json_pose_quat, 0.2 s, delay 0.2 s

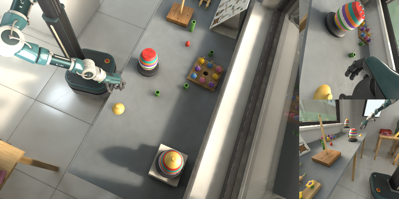R 443 -437 942, 20 -34 -92, 75 65 -8, 40, tips 15 19 125, 24 74 125, 6 74 126, -10 40 66, -21 39 59. Base. Camera 699 -900 2061, -5 37 -93, 97 23 4
{"arm": {"position": [0.443, -0.437, 0.942], "rotation": [0.163, 0.399, 0.895, -0.117], "gripper": 0.040, "thumb": [0.015, 0.019, 0.125], "index": [0.024, 0.074, 0.125], "middle": [0.006, 0.074, 0.126], "ring": [-0.010, 0.040, 0.066], "little": [-0.021, 0.039, 0.059]}, "base": [0.000, 0.000, 0.000]}

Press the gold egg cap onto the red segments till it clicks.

{"arm": {"position": [0.452, -0.462, 0.921], "rotation": [0.094, 0.509, 0.853, -0.067], "middle": [0.006, 0.074, 0.125]}}
